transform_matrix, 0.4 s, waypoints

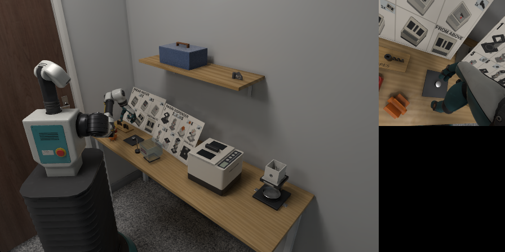R 621 -188 925, -10 32 -94, 39 -86 -33, 58, tips 15 11 125, 24 82 126, 6 84 126, -10 40 66, -21 39 60. Base. Camera -1107 -586 1804, 88 -3 -48, -4 -100 0
matrix: 0.917 0.386 -0.104 0.621 0.398 -0.861 0.315 -0.188 0.032 -0.331 -0.943 0.925; gripper: 0.058; thumb: 0.015 0.011 0.125; index: 0.024 0.082 0.126; middle: 0.006 0.084 0.126; ring: -0.010 0.040 0.066; little: -0.021 0.039 0.060
base: 0.000 0.000 0.000

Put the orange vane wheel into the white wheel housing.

matrix: 0.973 0.210 -0.101 0.628 0.233 -0.860 0.454 -0.101 0.008 -0.465 -0.885 0.872; gripper: 0.026; thumb: 0.015 0.026 0.125; index: 0.024 0.067 0.126; middle: 0.006 0.066 0.126
